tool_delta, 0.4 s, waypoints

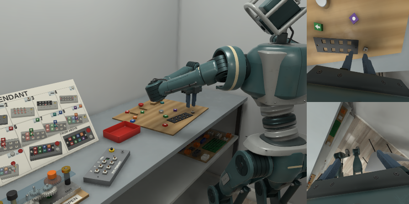R 662 344 1420, 0 100 0, 98 0 18, 110. L 208 481 1351, 0 100 0, 83 1 56, 29. Base. Camera 549, 0 33 95, 100 0 0

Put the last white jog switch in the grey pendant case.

R500500500 L509525520499501503500
